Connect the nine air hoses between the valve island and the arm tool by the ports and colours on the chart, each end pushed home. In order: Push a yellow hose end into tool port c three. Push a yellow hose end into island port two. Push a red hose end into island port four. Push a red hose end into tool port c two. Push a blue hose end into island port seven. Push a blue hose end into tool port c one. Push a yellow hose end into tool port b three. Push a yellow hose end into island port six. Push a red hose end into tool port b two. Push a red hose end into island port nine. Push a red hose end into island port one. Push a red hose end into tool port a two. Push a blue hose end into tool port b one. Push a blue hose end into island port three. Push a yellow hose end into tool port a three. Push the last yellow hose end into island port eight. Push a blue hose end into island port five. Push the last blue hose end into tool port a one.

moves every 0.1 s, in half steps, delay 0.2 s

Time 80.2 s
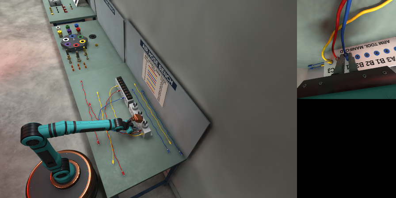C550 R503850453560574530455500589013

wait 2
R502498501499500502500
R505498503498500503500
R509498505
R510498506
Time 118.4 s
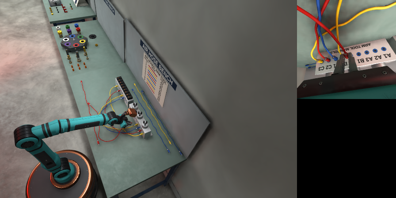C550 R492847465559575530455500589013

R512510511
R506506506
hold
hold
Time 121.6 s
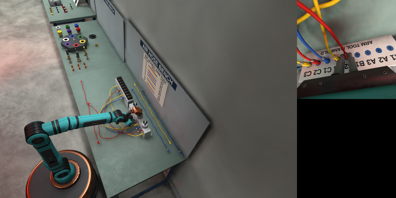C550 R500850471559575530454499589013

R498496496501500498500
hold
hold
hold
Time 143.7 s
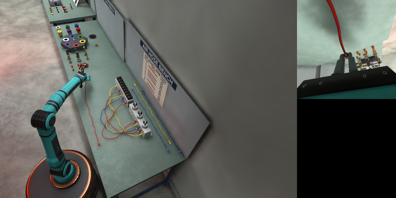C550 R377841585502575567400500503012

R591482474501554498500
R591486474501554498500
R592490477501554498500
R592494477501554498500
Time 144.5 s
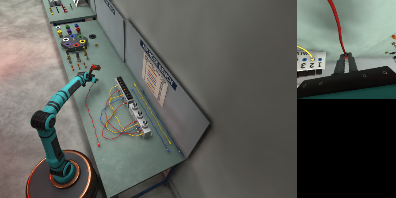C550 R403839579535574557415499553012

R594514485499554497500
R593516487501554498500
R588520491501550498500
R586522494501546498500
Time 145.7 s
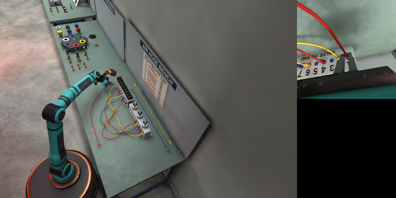C550 R438849578559574530454500589012

hold
R503498499
hold
hold
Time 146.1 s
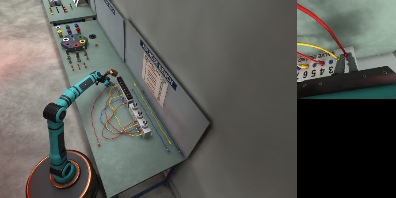C550 R439850578560574530454500589012

R499496497500502500500
R499496497
hold
hold
hold
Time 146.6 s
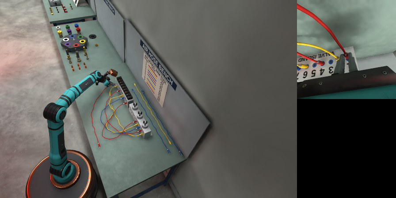C550 R439850579560574530455500589012

R504496500
R508496502
R511498502
R512498503
R512498503
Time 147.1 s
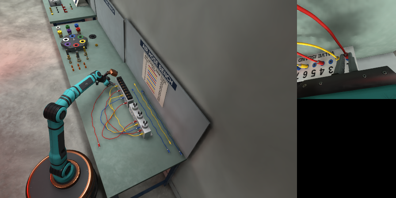C550 R440850579560574530455500589012

R511498504
R511498504
R510498503
R511496504
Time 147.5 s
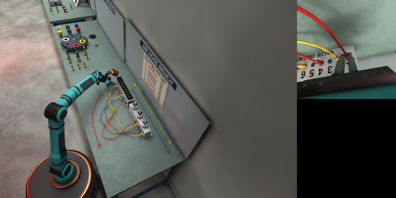C550 R442850580560574530455500589012

R511496504
R514496504
R516498505
R516498505
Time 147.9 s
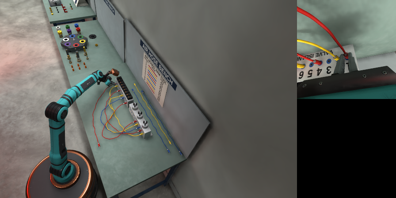C550 R443850581559575529455500589012

R518498506
R516498505
R516498505
R499498497501500498500
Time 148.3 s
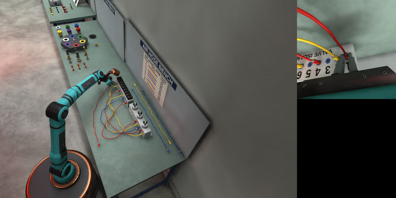C550 R444850581559575529455500589012

hold
hold
hold
hold
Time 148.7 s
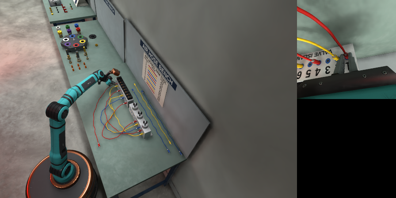C550 R444850581559575530455500589012

hold
R502498497501500498500
R500498496
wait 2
R500496496500500500514
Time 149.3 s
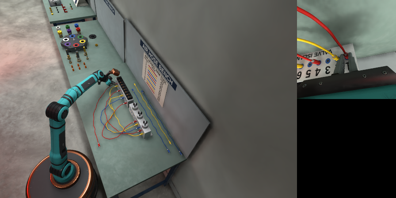C550 R444850581560574530455500589012

R500496496500500500509
hold
R498496496
R498494496
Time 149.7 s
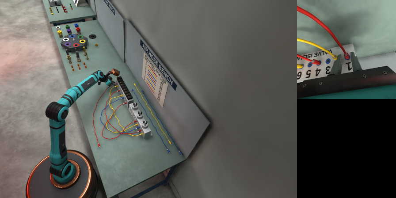C550 R444850581560574530455500589021

R489484487
R483468474
R472454445500504500500
R467448417502510501500
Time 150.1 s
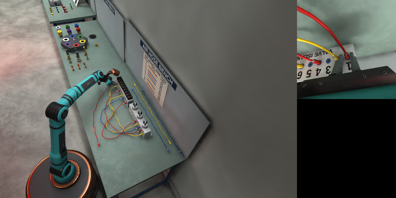C550 R443850580560574530455500589021

R466452386500520500500
R468458364500532500504
R470466347500542500500
R474472340500548500500
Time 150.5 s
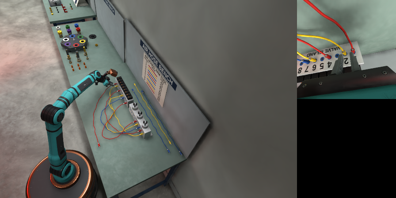C550 R439843568561574527460500592021

R479476336500550500500
R484482336499552502500
R485486337497552501500
R488492336497554501500
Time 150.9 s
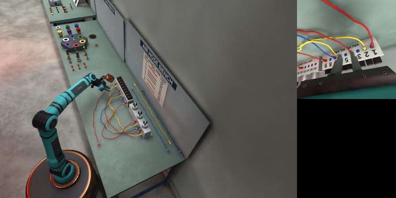C550 R435838544566574512483499599025

R487496334497554501500
R487498334498554499500
R487498334498552499500
R489500335498552499500
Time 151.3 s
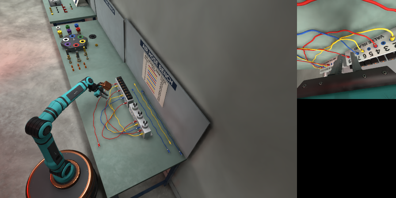C550 R433837519566574493511499599025

R492502334499552502500
R493504335499554502500
R493508335499554502500
R492510337497554501500
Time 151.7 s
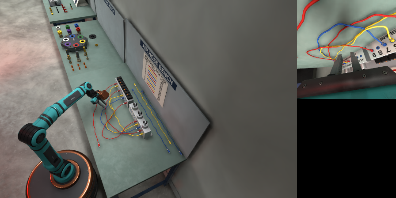C550 R431838494562574476537499593025

R492512337497552501500
R492512337497552501500
R494516337497552501500
R494518337498552499500
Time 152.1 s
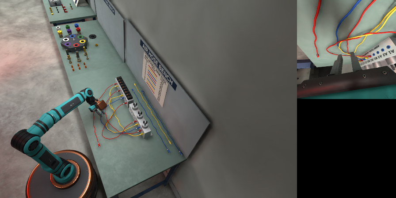C550 R430840469553575460561499579025

R493520339498552499500
R492520341500550500500
R494524346499544502500
R495526356499538502500
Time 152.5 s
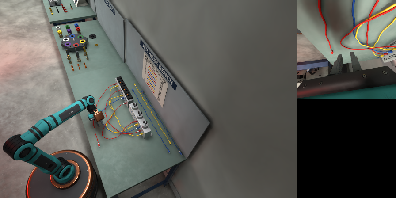C550 R430843444540575447580499559025

R495528380497526501500
R497528406498516499500
R497524436
R499520458
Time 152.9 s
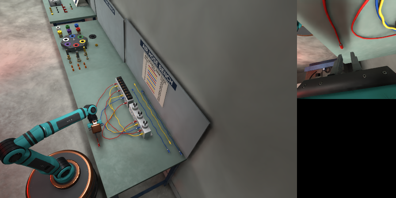C550 R429847423529575440590500543025

R499514478
R500510488
R499504495
hold
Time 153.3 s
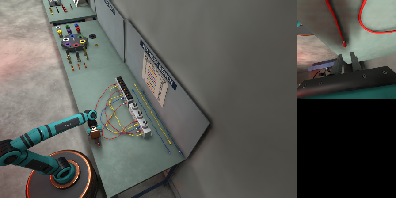C550 R429850416528575439591499541025

hold
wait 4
R497498501
hold
hold
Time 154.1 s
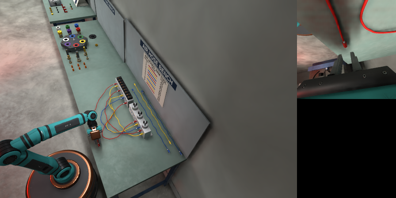C550 R429851416528574439591499541025

hold
hold
R498514499
R500528500
R500540500
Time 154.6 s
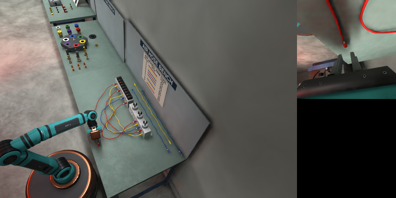C550 R429851416528574439591499541025

R500542500
R498536499
R498528499
R498522499
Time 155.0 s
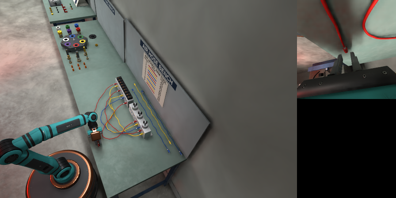C550 R429857416528574439591499541025

R499516502
hold
R500504500
R498500499
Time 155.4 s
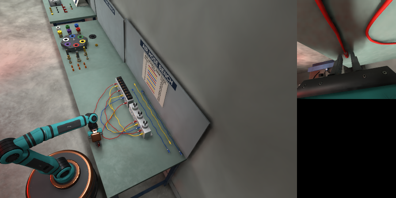C550 R429861417528574439591499541025

R498500499500502500475
R498498499
hold
hold
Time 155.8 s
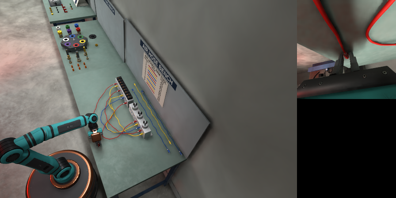C550 R429861417528574439591499541013

R498496499
R501482503
R506464510500498500500
R514440524500490500500
R525424537500482500500
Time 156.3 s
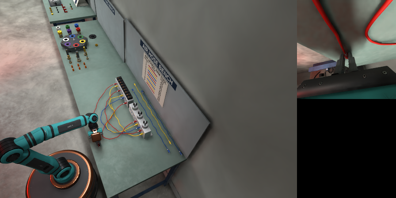C550 R430859417527574439591500540012

R531424550500470500500
R536432558500460500500
R538444566500452500500
R541452570501450498500
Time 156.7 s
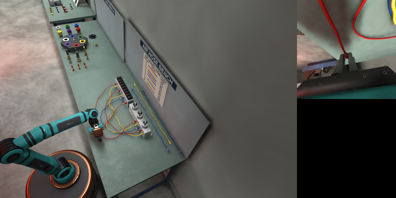C550 R434848424535574443585500552012

R544460572501448498500
R545468574501448498500
R548474574501448498500
R547480575501448498500
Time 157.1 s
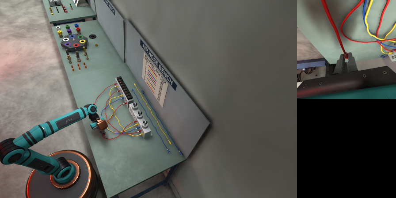C550 R441842435549574454568500573012

R548482576503446499500
R548486576503446499500
R548490576503446499500
R550494577501448498500
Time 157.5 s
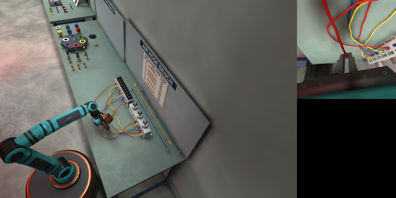C550 R448839447559575469546500589012

R550496577501448498500
R551500576501448498500
R551502576503448499500
R552506574503448499500
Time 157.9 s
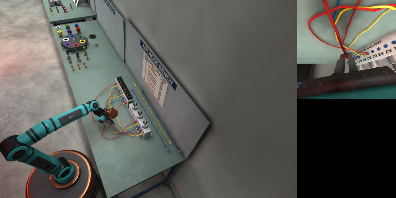C550 R456838459565574487519501598012

R554508575503448499500
R554510575501446498500
R556514571501446498500
R556518571501448498500
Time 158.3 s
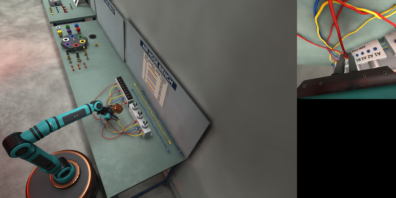C550 R464840470566575505492500600012

R554522566503450499500
R555524561503456499500
R554526554503464499500
R551528548503474499500
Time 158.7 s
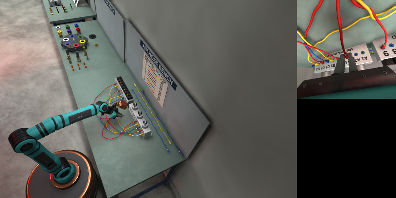C550 R473843481563575523465500594012

R546528540
R541526533
R532520525500498500500
R522516517
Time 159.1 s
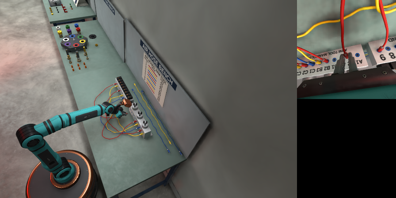C550 R480848488560574530455500589012

R513510510
R507508504
hold
hold
